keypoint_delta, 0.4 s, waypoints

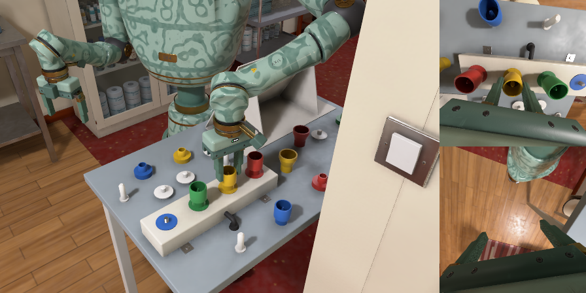R -453 592 959, 0 100 0, 94 0 -35, 110. L 18 580 680, 0 100 0, -86 0 -52, 38. Base. Camera 675, 0 60 80, 100 1 0

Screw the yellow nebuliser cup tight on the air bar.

R500500500 L501500502482501493518501509 B500500500
